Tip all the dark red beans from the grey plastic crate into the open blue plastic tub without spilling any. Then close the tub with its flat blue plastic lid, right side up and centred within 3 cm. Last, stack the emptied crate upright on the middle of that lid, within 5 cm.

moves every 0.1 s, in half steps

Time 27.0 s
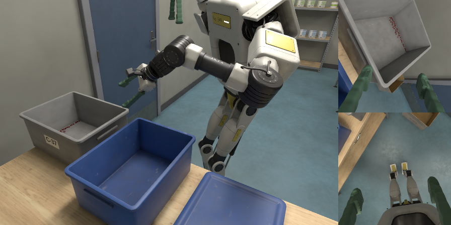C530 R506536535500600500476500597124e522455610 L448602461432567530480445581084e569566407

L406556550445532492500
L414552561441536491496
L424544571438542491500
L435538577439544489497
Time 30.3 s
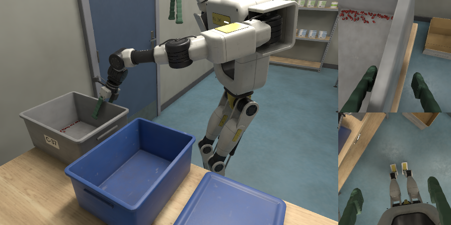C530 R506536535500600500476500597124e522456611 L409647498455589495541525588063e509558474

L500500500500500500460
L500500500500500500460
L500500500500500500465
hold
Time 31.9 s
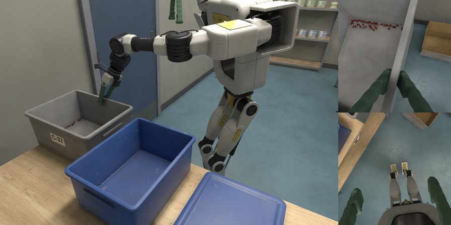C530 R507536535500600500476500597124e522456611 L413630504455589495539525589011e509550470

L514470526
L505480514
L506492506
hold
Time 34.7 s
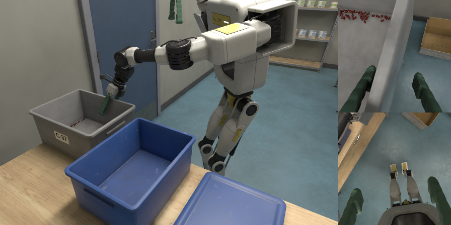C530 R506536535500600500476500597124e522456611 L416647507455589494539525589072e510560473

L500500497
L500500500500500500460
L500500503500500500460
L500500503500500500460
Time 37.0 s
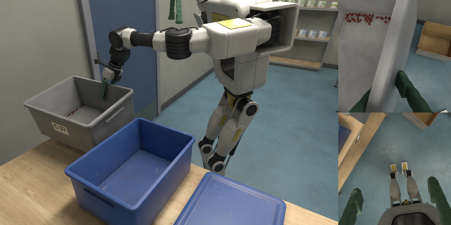C530 R506536535500600500476500597124e522456611 L415625505458591497537520591005e508548470

hold
L503494500486500508500
L501492501484500510500
hold
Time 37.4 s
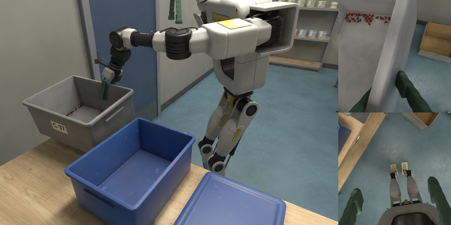C530 R506536535500600500476500597124e522456611 L414625505456590495536523590005e509548470

L503494500489502505500
hold
L500494497
L500490500
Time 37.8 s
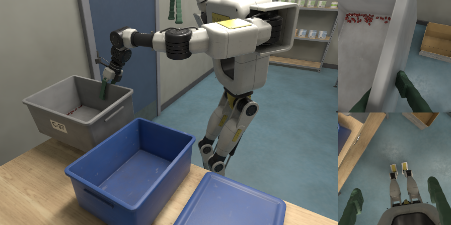C530 R506536535500600500476500597124e522456611 L414626505456590495537524590005e509548470

L501470501491498506500
L501446501494498506500
L501416501497498503500
L503398500501496501500
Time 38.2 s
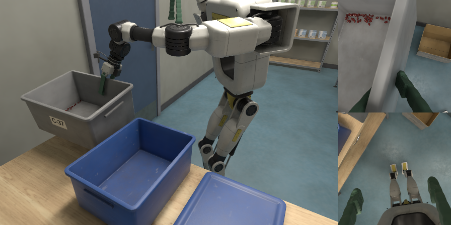C530 R506536535500600500476500597124e522456611 L415616505457590497537520591005e508543469

L500384500504496501500e499424504
L500382497503496500500e503408509
L500378497504496501500e505400511
L499380493506492503500e511404509
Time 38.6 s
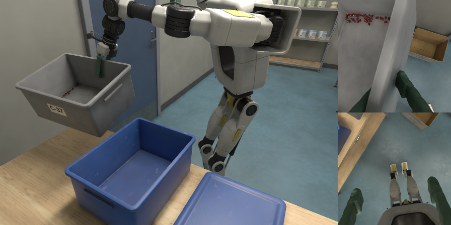C530 R506537535500600500476500597124e522456610 L414592505461592507535508593005e509525470

L497378486508488506500e518408496
L496380476511484509500e524416479
L492390463515480513500e532432455
L492402455518478516500e533454437
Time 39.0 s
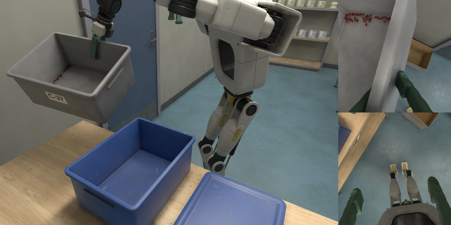C530 R506537535500600500476500597124e522456611 L413569501458589518524492597005e514509465

L492414449521476519500e535478421
L494424445520476520500e538496416
L498430441519478523500e542506409
L507440441515478524500e548516409
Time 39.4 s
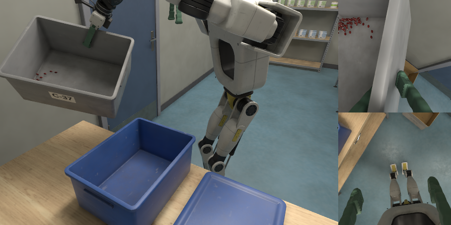C530 R506537535500600500476500597124e522456611 L411553489442577525507474596005e523509445

L515448441514476528500e555530405
L522452437512476530500
L526456435511478528500
L528456437511480528500
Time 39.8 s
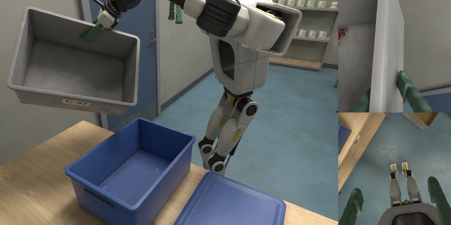C530 R506537535500600500476500597124e522456611 L415544475422559522496460592008e537518424

L531460440509482530500
L538468441511486531500
L545470446512492533500
L550472446512494533500
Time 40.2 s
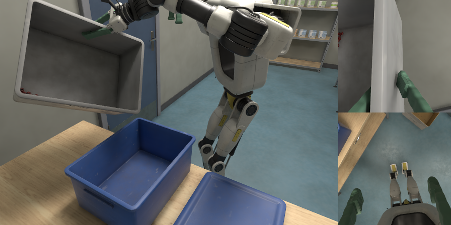C530 R506537535500600500476500597124e522456611 L422538462409537517495448585009e554529409

L552476447512496536500
L552478453511500537500
L552482456512500536500
L549478458512498533500
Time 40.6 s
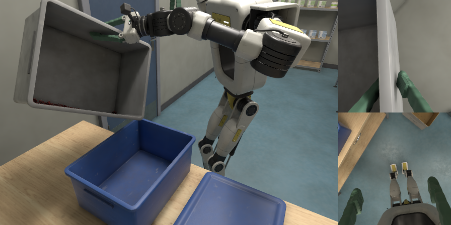C530 R506537535500600500476500597124e522456611 L433535450402511518507438578009e574541400

L539480468508500528500
L527482479504500521500
L514486492500500511500
hold
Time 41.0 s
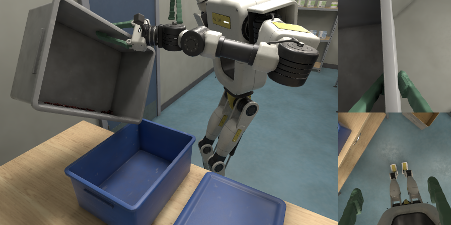C530 R506537535500600500476500597124e522456611 L439533445402497518516434574008e584545398

hold
hold
hold
L503490503
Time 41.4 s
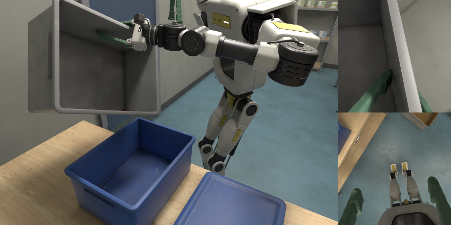C530 R506537535500600500476500597124e522456611 L439533445402497518516434573008e584545398

hold
L501494501
hold
hold
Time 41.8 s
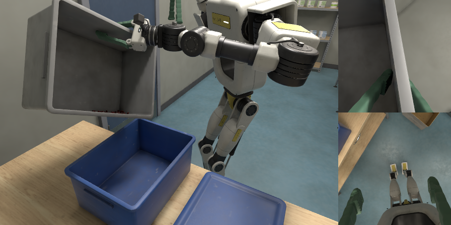C530 R506537535500600500476500597124e522456611 L439533445402497518516434573008e584545398

hold
hold
hold
hold
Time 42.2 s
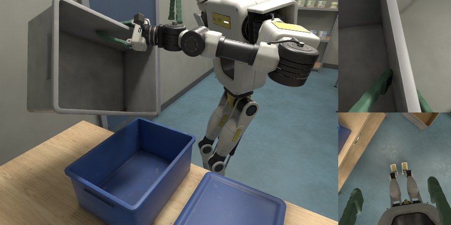C530 R506537535500600500476500597124e522456611 L439533445402497518516434574008e584545398

hold
hold
hold
hold
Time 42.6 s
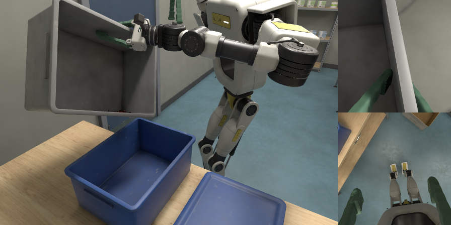C530 R506537535500600500476500597124e522456611 L439533445402497518516434573008e584545398

hold
hold
hold
hold
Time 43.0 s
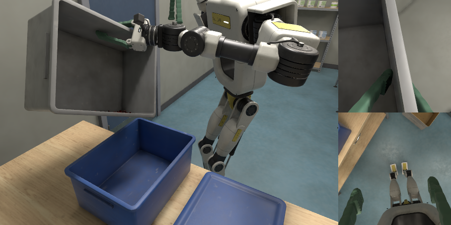C530 R506537535500600500476500597124e522456611 L439533445402497518516434574008e584545398

hold
hold
hold
hold
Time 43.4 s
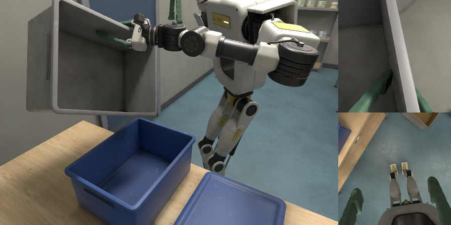C530 R506537535500600500476500597124e522456611 L439533445402497518516434573008e584545398

hold
hold
hold
hold
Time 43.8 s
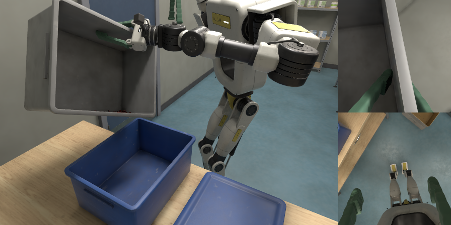C530 R506537535500600500476500597124e522456611 L439533445402497518516434574008e584545398

hold
hold
L507494490500502508500
L513496473505506514500
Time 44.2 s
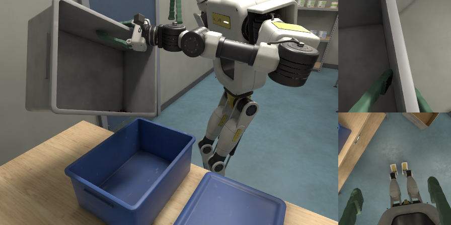C530 R506537535500600500476500597124e522456611 L439533445402495519518433572008e585546398

L519498451511510520500
L522496437517512526500
L526496430517512529500
L532496433518510530500
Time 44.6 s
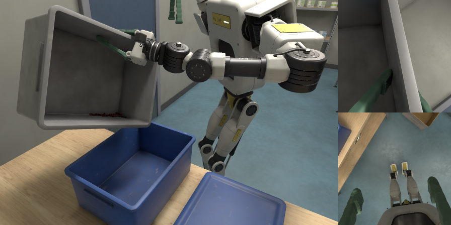C530 R506537535500600500476500597124e522456611 L444534432407477527535428560008e592550398

L539492440518510527500e517516500
L546492447517510526500e514514500
L552488456515510527500
L553490457517510529500
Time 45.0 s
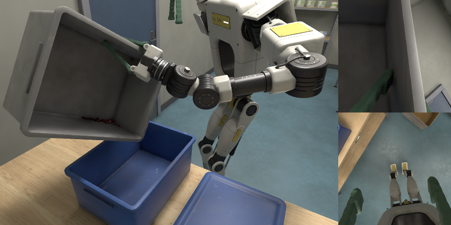C530 R506537535500600500476500597124e522456611 L453535419415458531552428546005e595554398

L554488458518512527500
L553490460517514526500
L551492461515512527500
L551492461517510529500
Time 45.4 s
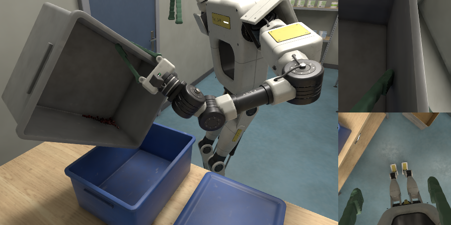C530 R506537535500600500476500597124e522456611 L464535410425442533566432530003e595560399

L549494461515510527500
L544498460515510527500
L542500460515510527500
L537506461517510526500
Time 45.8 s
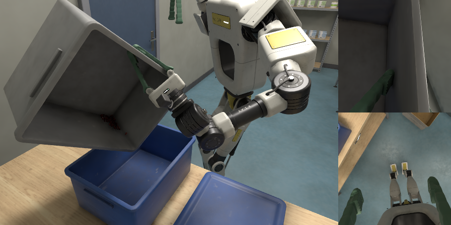C530 R506537535500600500476500597124e522456611 L474537400437430533577438517003e590570403

L539506462517510526500e470576541
L539510462517508526500e471586550
L540510461517508529500e459588562
L540504461517508529500e448580570
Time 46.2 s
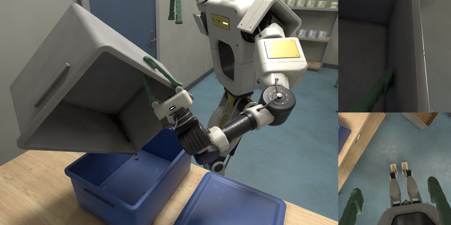C530 R506536535500600500476500597124e522456611 L483541392447421530584446504003e585586410

L534506467517506529500e444568571
L524504473515506524500e448550564
L513498487511504520500e460530545
L506490497e474508525
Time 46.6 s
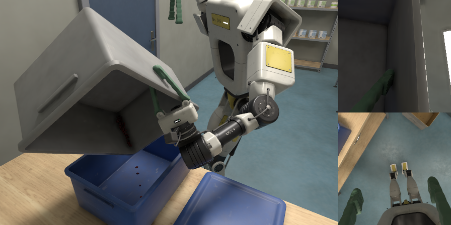C530 R506536535500600500476500597124e522456611 L488544385455415526588453497003e578597419

L501488504e480502517
L503486506504502513500e480496514
L504486504507502513500e480496514
L501488504507500513500e481498515
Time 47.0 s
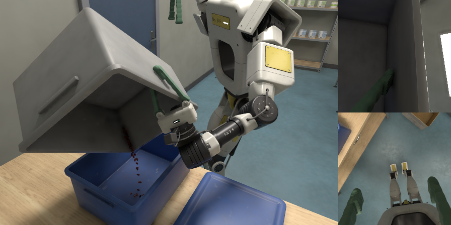C530 R506537535500600500476500597124e522456611 L488544385456413523589454496003e578597419

Le480496511
L503488506503502514500e479498515
Le480498511
Le483498514
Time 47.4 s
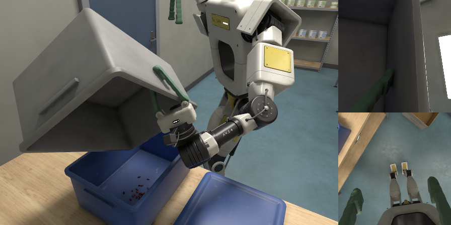C530 R506537535500600500476500597124e521456610 L488545385457412521589455495003e578597419

L504486504501500513500
L503488506
hold
hold
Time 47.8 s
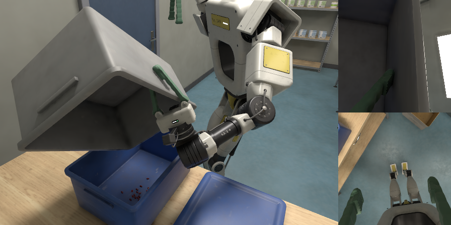C530 R506537535500600500476500597124e522456611 L488544385458412521590456495003e576598420

hold
hold
hold
hold
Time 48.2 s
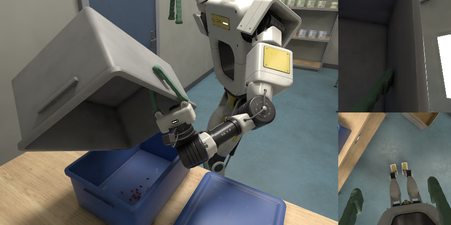C530 R506537535500600500476500597124e522456611 L488544385458412521589456495003e576598420

L510486490507500513500
L519482473514500517500e503514514
L529476461520500520500e504516516
L535478455521500522500e490510521
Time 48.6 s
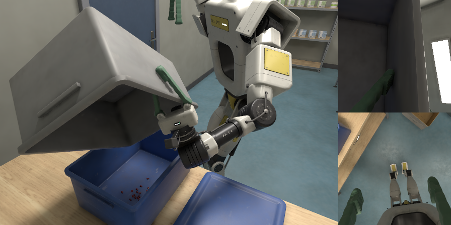C530 R506537535500600500476500597124e521457610 L491543380460409514591459491002e578601421

L532472458515500521500e476498524
L522484471512500519500e471500525
L509488486508500517500e476500521
Le480498514
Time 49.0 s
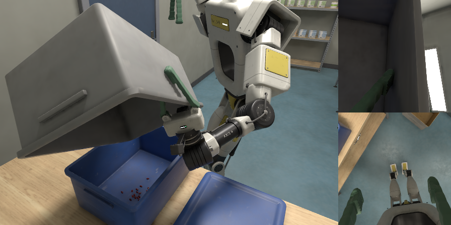C530 R506537535500600500476500597124e522457611 L495541372465406506593465488002e577601422

Le483496514
Le486492511
Le484494512
Le484494512
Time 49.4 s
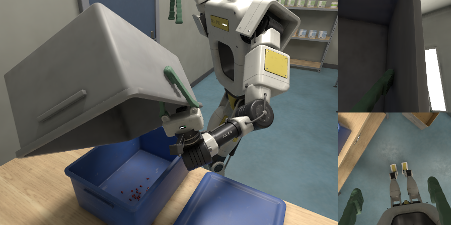C530 R506536535500600500476500597124e522457611 L495541372465406506593465488002e576602422

L503490503
hold
L500488506
L487482518500500506500
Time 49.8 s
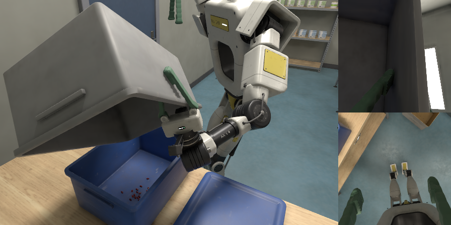C530 R506537535500600500476500597124e522457611 L495541372467406506593466488002e574602423

L473478535493502498500
L454468556486506491500
L438464571480508486500
L430460580478508483500
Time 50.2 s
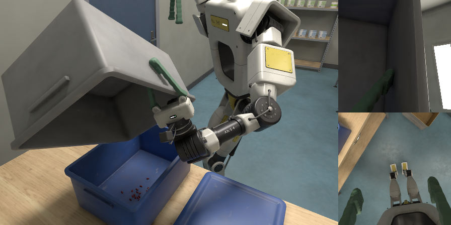C530 R506537535500600500476500597124e522457611 L484538382455412516588454490002e581596416

L427460582475506483500
L424460582475506483500
L422464581475508480500
L421466582476508478500
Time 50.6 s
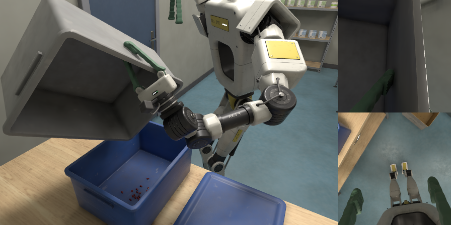C530 R506537535500600500476500597124e522457610 L467532399440427533576435497002e585581406

L421466582475506480500
L427466585473506481500
L431470587472508480500
L439476590471508481500
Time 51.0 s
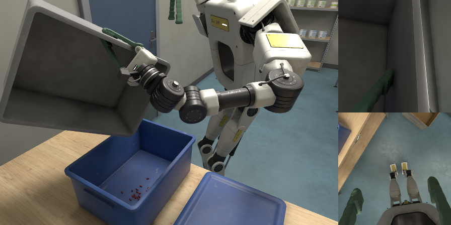C530 R506537535500600500476499597124e522457610 L450528416429450549561421508002e582566401

L449480591469510483500
L460490594465510484500
L470498599461514482500
L474504600458514482500
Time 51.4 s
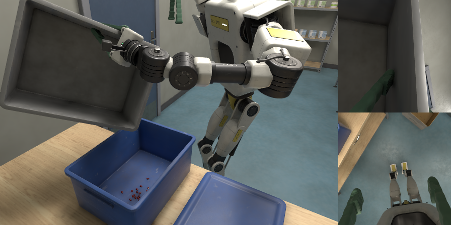C530 R506537535500600500476499597124e522457610 L440529436427478564547415524003e577553400

L474504600458516482500
L473506601458514482500
L472508600456514481500
L472510600455516480500
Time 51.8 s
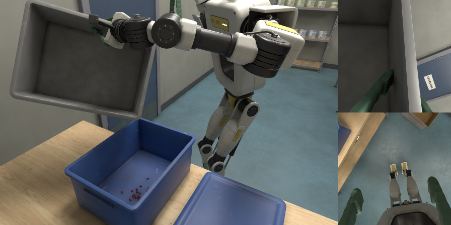C530 R506537535500600501476499597124e522457610 L434532457434511574536419545005e564538403

L472510600455518480500
L472512597452514479500
L475516592451516484500
L476524576451518489500
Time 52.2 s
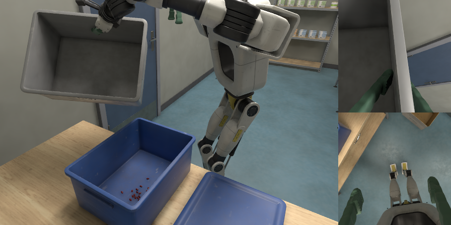C530 R506537535500600501476499597124e522457610 L428537478449546573531431565007e544517418

L477536553451522498500
L478544527450524506500e435416614
Re499502504 L482554495453528515500e452440591
Re500508506 L485556476456530523500e468460562
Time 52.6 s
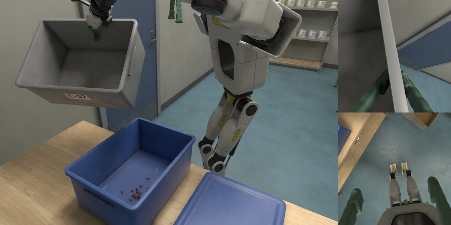C530 R506535535499600500476500597124e523455611 L422545485462566566548454574011e531503438

Re491520503 L492584463454530522500e468488539
Re508510506 L488562464457532525500e478482529
L486558463457532528500e483482528
Re506508503 L491568467459530526500e483492522
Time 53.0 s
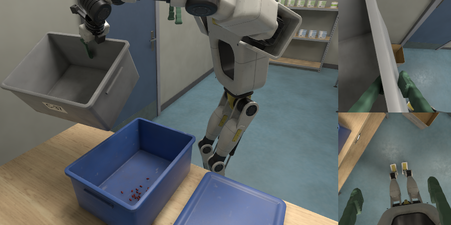C530 R506537535500600501476499597124e521456610 L420564478468576556572481566013e525505445

Re506510506 L489568472461530526500e487496510
L495604472464526524500e485516493
Re508508506 L490592476473522526500e496516479
Re507508504 L492588474478518527500e498528472
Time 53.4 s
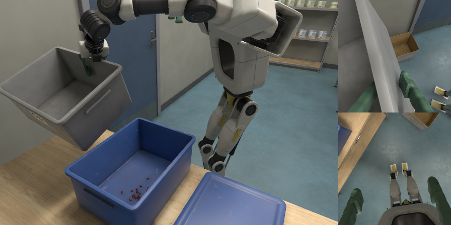C530 R506535535499600500476500597124e522455611 L417581472467580549587506549018e524510444

Re496518501 L506620480484516521500e489556466
L502598487491514522500e495548469
Re506508503 L500596489490514524500e493550476
L503602489490514524500e495556474
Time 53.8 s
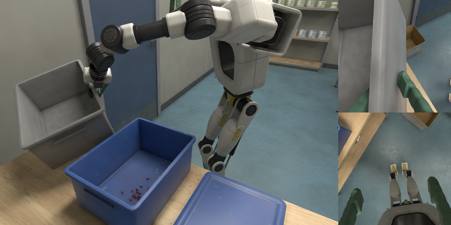C530 R506536535499600500476500597124e522456611 L417607469465580549591517538011e522523440

Re499514501 L504610490491514522500e490572479
L496590487495512524500e493568484
L499590487495510521500e490568490
L499574490495506518500e493556493
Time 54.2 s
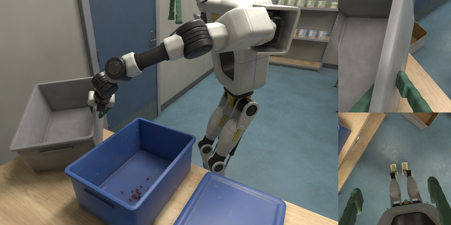C530 R506536535500600500476500597124e521456611 L417630467464578551593525527006e520539440

L499562493496502515500e492550494
L500552494e493542496
L500542497e492538497
L500534500504498510500e496534490
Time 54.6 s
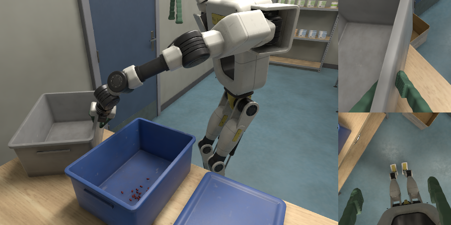C530 R506536535500600500476500597124e521456610 L417642467463580548593528524004e519548444

L499520499e499522482
Le500510483
Le500510483
Le502508484
